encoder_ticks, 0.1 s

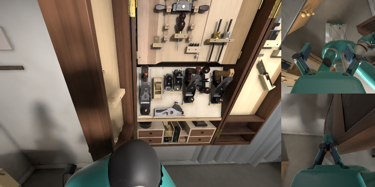R joints -50 34 117 -65 91 -58, 412 -105 1061, 44 -76 -48, -71 -62 33, 0. L joints -22 12 72 -19 104 18, 415 198 1230, 0 0 -100, 0 -100 0, 96. Torso joints 530. Camera 125 -66 1540, 63 -66 -42, -73 -69 0
1481,2433,3382,1312,3082,1384,0,1799,2181,2862,1831,3229,2258,96,530

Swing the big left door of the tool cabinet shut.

1459,2383,3409,1399,3163,1386,0,1799,2180,2863,1831,3228,2259,96,530
